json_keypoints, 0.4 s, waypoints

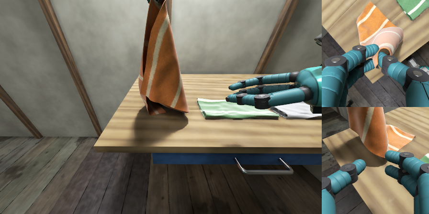R 417 -171 962, 56 72 -40, 79 -61 0, 26, tips 0 -22 145, 12 21 147, -12 21 146. L 508 11 1151, 31 -13 -94, -69 -71 -13, 0, tips 0 6 146, 12 -3 147, -12 -5 147. Base. Head 0 32. Camera 198 0 1066, 85 0 -53, 0 -100 0
{"right": {"points": [349.8, -257.3, 1010.7, 399.0, -156.5, 962.1, 435.6, -184.9, 962.3], "thumb": [0.0, -22.3, 145.2], "index": [11.5, 21.2, 146.7], "middle": [-11.5, 21.0, 146.5]}, "left": {"points": [470.7, 26.4, 1264.3, 501.3, 3.8, 1150.1, 515.1, 18.1, 1152.7], "thumb": [0.0, 6.4, 146.0], "index": [11.5, -3.2, 147.0], "middle": [-11.5, -5.3, 146.7]}, "base": [0.0, 0.0, 0.000], "head": [-0.001, 0.558]}

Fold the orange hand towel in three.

{"right": {"points": [349.9, -257.6, 1010.5, 399.1, -156.8, 962.0, 435.6, -185.1, 962.2], "index": [11.5, 21.5, 146.9], "middle": [-11.5, 21.5, 146.3]}, "left": {"points": [471.9, 24.6, 1265.7, 502.7, 0.8, 1151.7, 512.8, 18.1, 1152.6], "thumb": [0.0, -8.6, 138.3], "index": [11.5, 8.6, 141.0], "middle": [-11.5, 5.6, 141.2]}, "base": [0.1, 0.0, 0.000], "head": [-0.001, 0.556]}
